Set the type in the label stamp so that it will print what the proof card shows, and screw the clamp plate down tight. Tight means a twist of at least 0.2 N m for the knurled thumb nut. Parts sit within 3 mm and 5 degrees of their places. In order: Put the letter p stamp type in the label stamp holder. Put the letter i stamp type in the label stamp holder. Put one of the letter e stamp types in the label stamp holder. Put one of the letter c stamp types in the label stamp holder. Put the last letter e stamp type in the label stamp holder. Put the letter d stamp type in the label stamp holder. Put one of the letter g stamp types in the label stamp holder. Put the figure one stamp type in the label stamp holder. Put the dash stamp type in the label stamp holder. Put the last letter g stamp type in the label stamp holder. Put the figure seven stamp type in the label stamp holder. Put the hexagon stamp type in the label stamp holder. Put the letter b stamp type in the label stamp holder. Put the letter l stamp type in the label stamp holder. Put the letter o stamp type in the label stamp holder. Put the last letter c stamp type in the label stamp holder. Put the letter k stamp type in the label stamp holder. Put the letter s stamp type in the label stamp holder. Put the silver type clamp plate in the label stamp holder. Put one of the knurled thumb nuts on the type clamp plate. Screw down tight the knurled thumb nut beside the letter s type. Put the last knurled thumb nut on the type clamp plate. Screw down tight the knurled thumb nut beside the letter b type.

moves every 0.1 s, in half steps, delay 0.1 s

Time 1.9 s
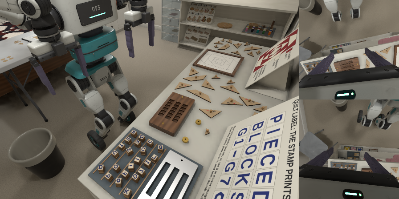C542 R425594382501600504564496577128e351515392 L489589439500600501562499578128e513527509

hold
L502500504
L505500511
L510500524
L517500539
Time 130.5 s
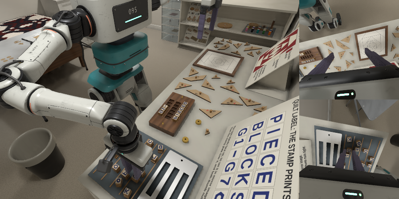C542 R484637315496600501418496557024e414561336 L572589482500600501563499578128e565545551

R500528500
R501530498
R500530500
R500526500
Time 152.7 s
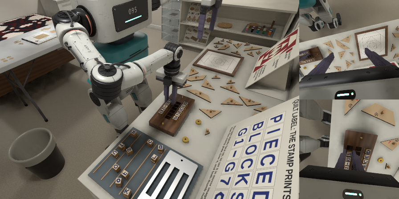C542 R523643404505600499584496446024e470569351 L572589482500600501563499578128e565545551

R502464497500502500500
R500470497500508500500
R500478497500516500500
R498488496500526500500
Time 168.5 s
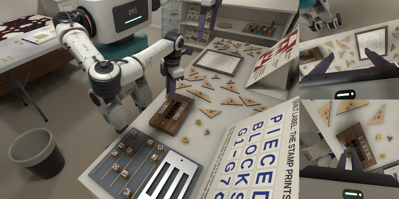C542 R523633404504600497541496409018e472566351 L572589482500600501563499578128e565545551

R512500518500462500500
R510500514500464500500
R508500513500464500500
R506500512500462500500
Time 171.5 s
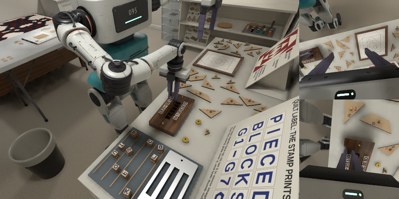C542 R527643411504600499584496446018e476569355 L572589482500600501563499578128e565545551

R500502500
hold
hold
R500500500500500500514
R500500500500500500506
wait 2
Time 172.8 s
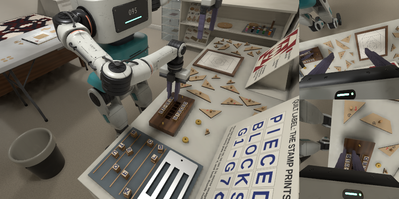C542 R527644411504600499584496446024e476570355 L572589482500600501563499578128e565545551

R502472501
R502468501
R500472497500492500500
R499480492500484500500
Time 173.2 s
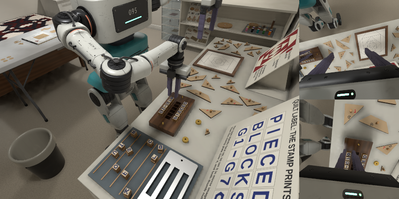C542 R528637411505600499584496447024e477566355 L572589482500600501563499578128e565545551

R496490485500474500500
R495496479500466500500
R492500473500464500500
R490502466500464500500
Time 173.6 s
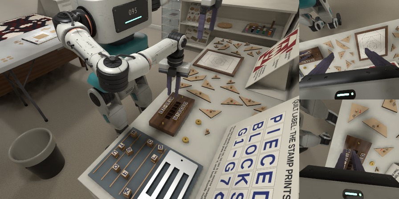C542 R527635408505600500593496463024e475564353 L572589482500600501563499578128e565545551

R490502462500464500500
R490500459500464500500
R488498455500464500500
R487500449499464502500
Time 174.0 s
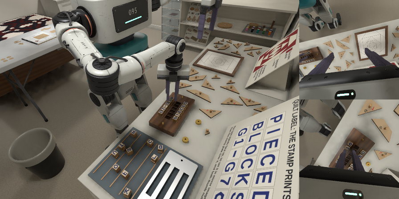C542 R525635400505600501599495490024e469563348 L572589482500600501563499578128e565545551

R486502446499464502500
R486502444500464500500
R484500443500462500500
R484500440500462500500e459484481 Le499490502
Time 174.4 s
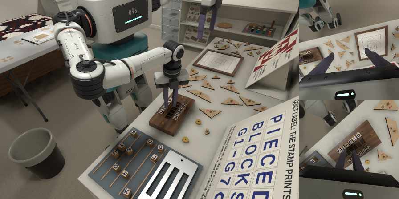C542 R522635389504600503598495518024e460562343 L572589482500600501563499578128e565545551

R485500438499464502500
R485500438499464502500
R485500438500464500500
R486498439500464500500
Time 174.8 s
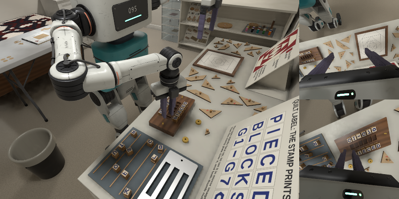C542 R518635375503600504589496546024e451559339 L572589482500600501563499578128e565544551

R485500441500464500500
R485502441500464500500
R487500445498462499500
R488500448498462499500
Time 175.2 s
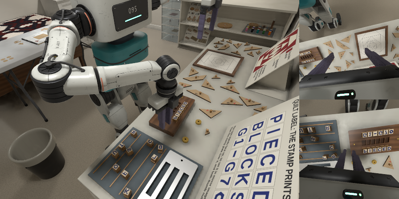C542 R514635362502600505573495568024e442558336 L572589482500600501563499578128e565544551

R487500452499464502500
R490498454499464502500
R490498462500464500500
R490500466500464500500
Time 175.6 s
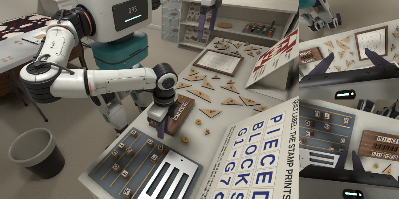C542 R511635350500600505547496588024e436557335 L572589482500600501563499578128e565544551

R491502471498464499500
R493502475498464499500
R496504485500470500500
R499510492500480500500
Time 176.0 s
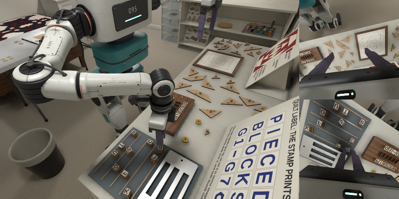C542 R509635345500600505524496597024e434557335 L572589482500600501563499578128e565544551

R498518496499490502500
R498524499
R502528501
R502530501
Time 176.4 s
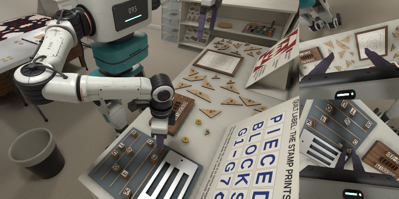C542 R508639344498600504515496599024e434558335 L572589482500600501563499578128e565544551

R499530502
R499528502
R500518500
R501512498
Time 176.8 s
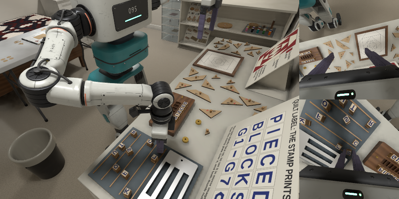C542 R508645344498600504515496599024e435561336 L572589482500600501563499578128e565544551

hold
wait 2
R500500500500500500486
hold
hold
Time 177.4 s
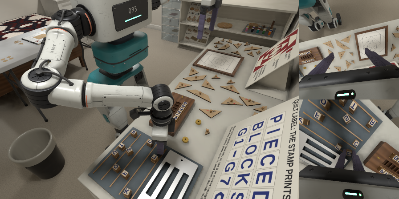C542 R508647344498600504515496599024e436561336 L572589482500600501563499578128e565544551

hold
hold
hold
R500500500500500500492
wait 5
R500484500
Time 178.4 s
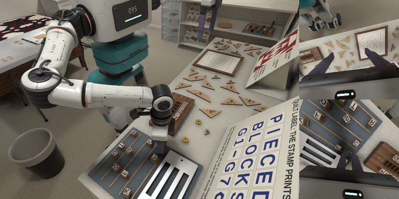C542 R508647344498600504515496599018e436561336 L572589482500600501563499578128e565544551

R500468500
R500456500
R499450502500502500500
R500452503500508500500
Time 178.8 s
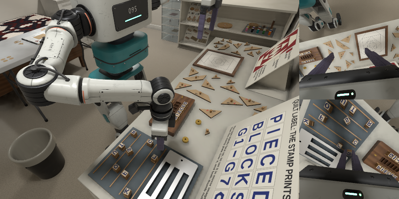C542 R508639344499600504515496599018e435559335 L572589482500600501563499578128e565544551

R502462504500516500500
R501480508502526501500
R502496511500534500500
R504502515500536500500e506494499
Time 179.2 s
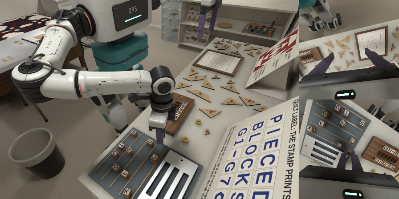C542 R509633345499600505531496595018e434556335 L572589482500600501563499578128e565544551

R505502518500536500500 Le500500500
R505498521500536500500e509500501
R506500526500536500500
R505504528502536501500
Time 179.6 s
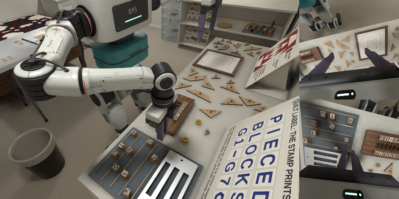C542 R510633350501600504556496583018e436555335 L572589482500600501563499578128e565544551

R508498527501536498500
R507500532501536498500
R509500533500536500500
R510500531500536500500
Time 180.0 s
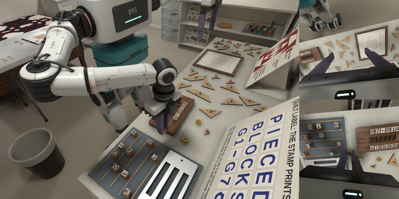C542 R512633356502600504577496564018e438556335 L572589482500600501563499578128e565545551

R509498533500536500500
R508498535502536501500
R508500535502536501500
R508502535500538500500
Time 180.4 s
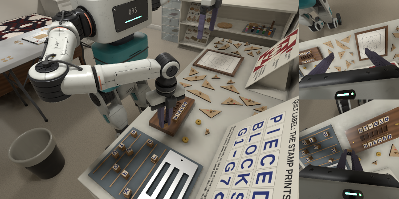C542 R515633364503600503593496537018e444557337 L572589482500600501563499578128e565545551

R508500535500538500500
R509500533500536500500
R510500531500536500500
R508500530501536498500
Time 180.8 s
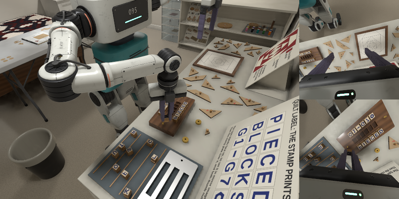C542 R517633370503600502599496512018e447558337 L572589482500600501563499578128e565545551

R507500529501536498500
R508500527500536500500
R507500525500536500500
R506500523500536500500
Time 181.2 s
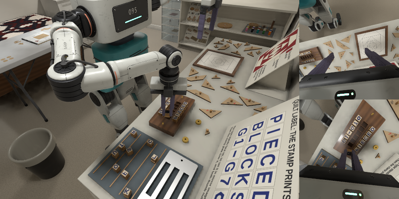C542 R518633376504600501599496484018e451559339 L572589482500600501563499578128e565545551

R505500521500536500500
R503500517500536500500
R502500514500536500500
R501504508500530500500
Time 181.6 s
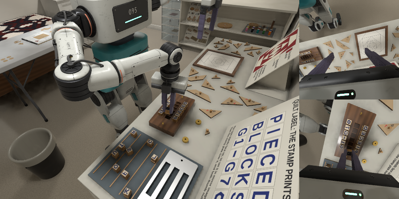C542 R519633380505600500590496457018e454560340 L572589482500600501563499578128e565545551

R501508506500520500500e503498502
R502512501500510500500
R503516500
R500522500
